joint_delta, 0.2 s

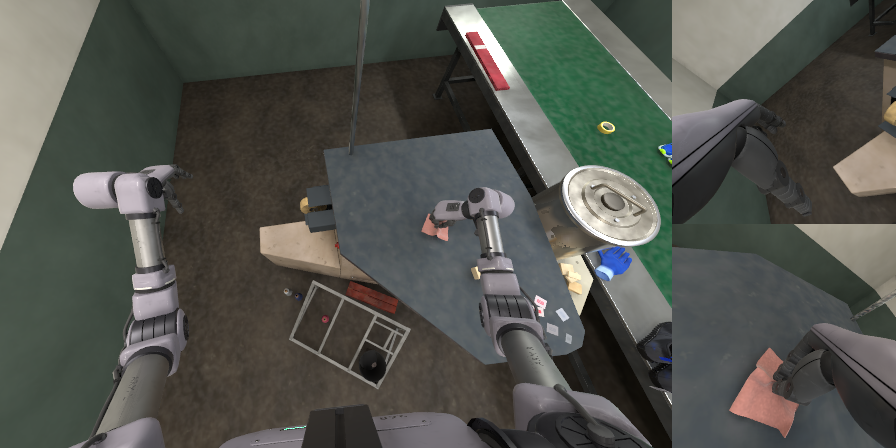R joints 19 28 70 55 -83 -75, 485 -420 1033, -5 -10 -99, 44 89 -11, 0, tips 15 35 125, 21 49 125, 5 49 125, -11 47 122, -28 49 110. L joints 26 26 93 25 -82 1, 592 425 1236, 0 0 -100, -100 0 0, 96, tips 15 12 123, 26 -105 124, 5 -106 125, -16 -106 122, -40 -102 103. Torso joints 746. Base. Camera 216 -5 1833, 36 -3 -93, -9 -100 0

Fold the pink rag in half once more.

R505470540391456545500t501515495i499494497m500497499r500500500l500500500
